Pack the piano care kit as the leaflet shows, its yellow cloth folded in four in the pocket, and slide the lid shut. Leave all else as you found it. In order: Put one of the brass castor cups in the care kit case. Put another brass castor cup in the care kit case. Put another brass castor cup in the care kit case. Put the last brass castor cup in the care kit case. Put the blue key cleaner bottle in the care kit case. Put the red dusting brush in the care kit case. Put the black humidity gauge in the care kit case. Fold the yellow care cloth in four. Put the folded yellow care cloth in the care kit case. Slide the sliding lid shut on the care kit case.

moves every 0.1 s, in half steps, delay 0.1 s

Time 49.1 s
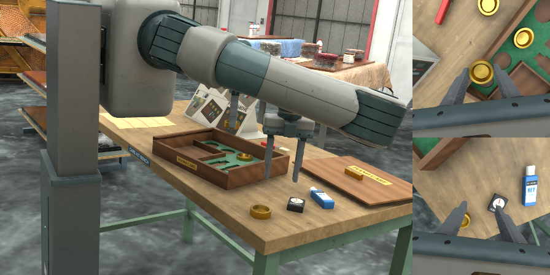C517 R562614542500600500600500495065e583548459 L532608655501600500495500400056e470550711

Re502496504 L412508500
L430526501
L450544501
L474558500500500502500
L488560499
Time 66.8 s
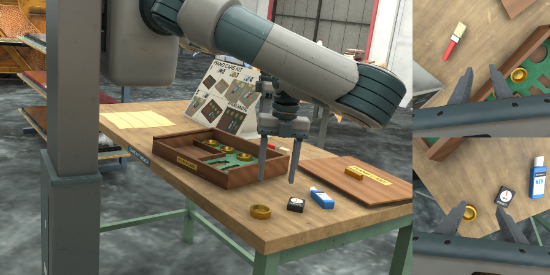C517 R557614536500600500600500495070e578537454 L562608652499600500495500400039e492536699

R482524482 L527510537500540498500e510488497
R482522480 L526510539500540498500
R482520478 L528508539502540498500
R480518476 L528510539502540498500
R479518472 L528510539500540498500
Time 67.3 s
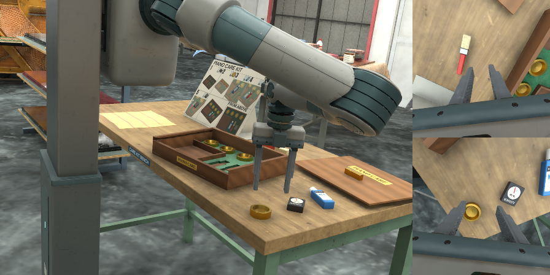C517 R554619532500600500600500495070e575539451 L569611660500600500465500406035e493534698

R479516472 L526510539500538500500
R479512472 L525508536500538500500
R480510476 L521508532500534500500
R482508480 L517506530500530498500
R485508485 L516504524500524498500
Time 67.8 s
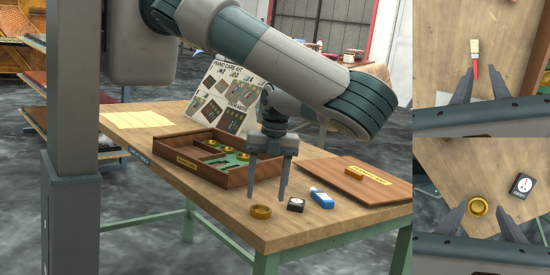C517 R550622526500600500600500495070e571540445 L575613668499600500441499420035e496533697

R487506489 L512502519502520498500
R491502493
hold
hold
hold
R498510500
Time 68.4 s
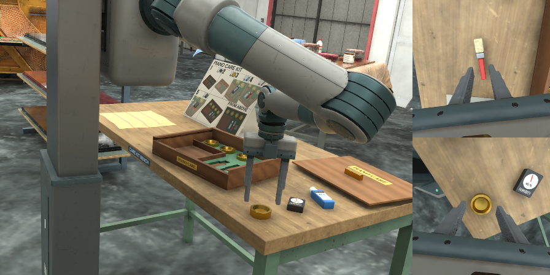C517 R548624524500600500600500495070e569540443 L577614671500600501432500427035e497533696

R498522500
R496532500
R496532500
R498530500e501510508
R498524498
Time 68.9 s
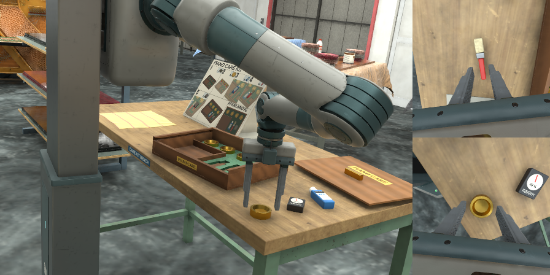C517 R548628524500600500600500495070e569542444 L577614671500600501432501426035e497533696

R498516498
hold
L498498500
hold
hold
R498498500498500500497
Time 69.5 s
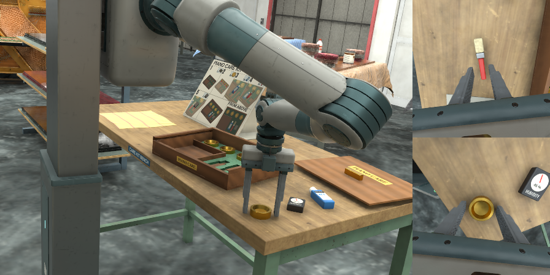C517 R548632524500600500600500495070e569543444 L577614671500600501432501426035e497533696

hold
R498498500500500500497
hold
R498498500500500498497
hold
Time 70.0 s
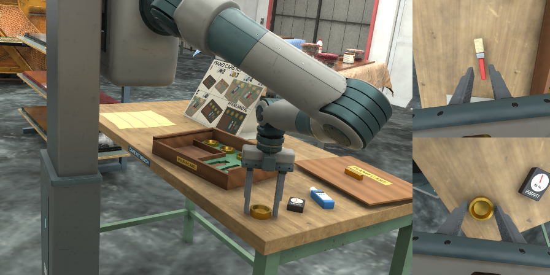C517 R548632523500600500600500495064e569543444 L577614671500600501432501426035e497533696

R498498500500500500497
hold
R498498500500500500497
hold
R498498502500500500497
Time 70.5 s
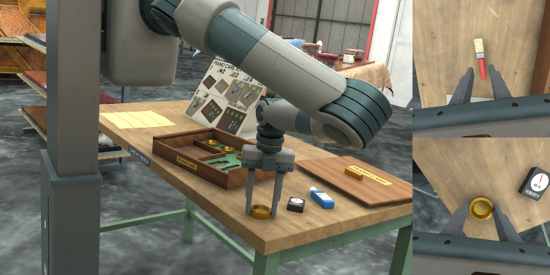C517 R548632523500600500600500495056e569543444 L577614671500600501432501426035e497533696

hold
hold
hold
R498486500
R500472502
R501458508
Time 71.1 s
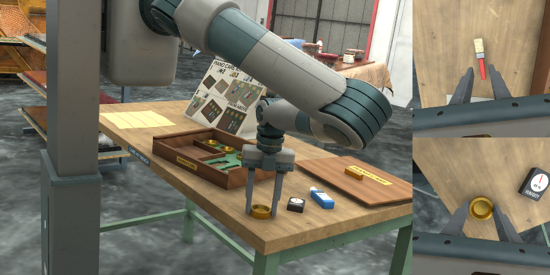C517 R548631524500600500600500495056e569543444 L577614671500600501432501426035e497533696

R504450520
R508452543
R512456563
R517460580
R520462584
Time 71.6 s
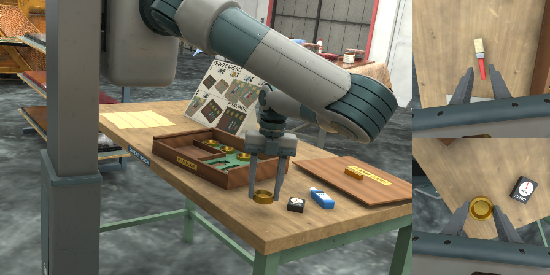C517 R549623528500600500600500495056e573542450 L577614671500600501432501426035e497533696

R522462586
R522462588e543494594
R520462590
R520464590
R520470590
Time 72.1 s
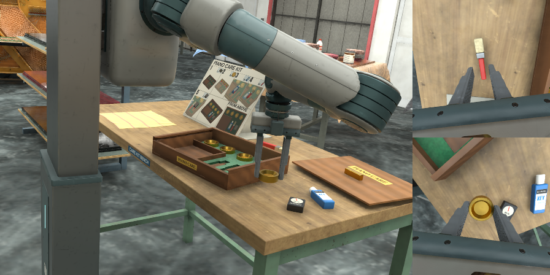C517 R555614549500600500600500495056e583542469 L577614671500600501432501426035e497533696

R519474592
R519478592
R519482592
R515486594
R511490595
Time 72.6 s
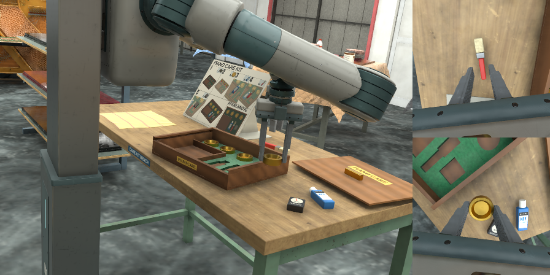C517 R559609569500600499600500495056e588541489 L577614671500600501432501426035e497533696

R503494595
R497496594
R491498594
R491498594
R491502592e489500591
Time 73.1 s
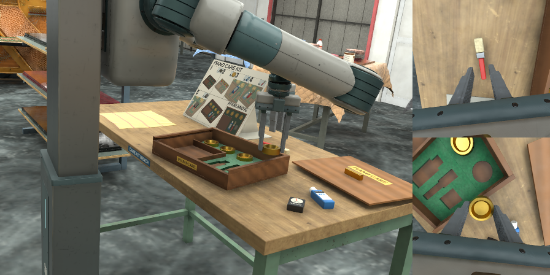C517 R561608589500600499600500495056e588542510 L577614671500600501432501426035e497533696

R492508586e488500583
R494526566
R496544542
R496558520502502498500
R497562508
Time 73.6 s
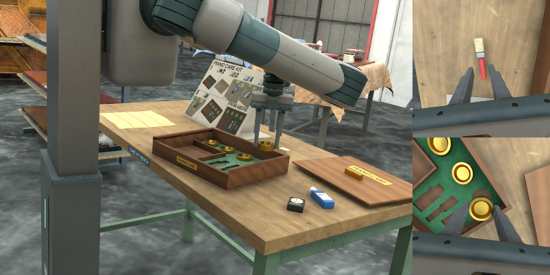C517 R559611606500600499600500495056e586544526 L577614671500600501432501426035e497533697

R498554500
R500542496
R498524496
hold
hold
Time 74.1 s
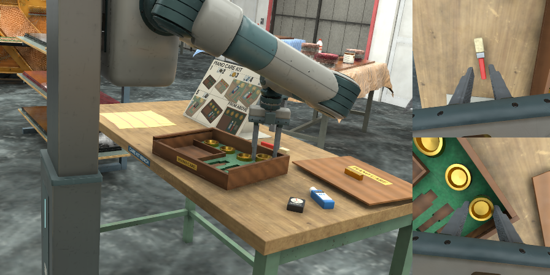C517 R559624607500600500600500494056e583550526 L577614671500600501432501426035e497533697

hold
R498498498
hold
R498498496
R500498496
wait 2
R498498498
hold
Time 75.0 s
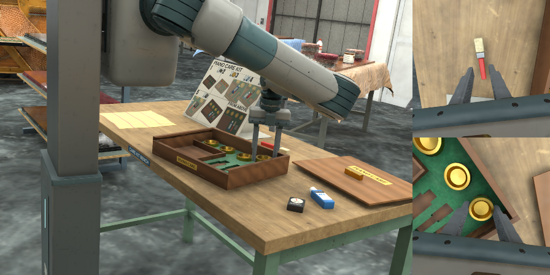C517 R559624607500600500600500494056e583550526 L577614671500600501432501426035e497533697

hold
R498500496
R500504496
R503510494
R503512494
R500512496
R500510498
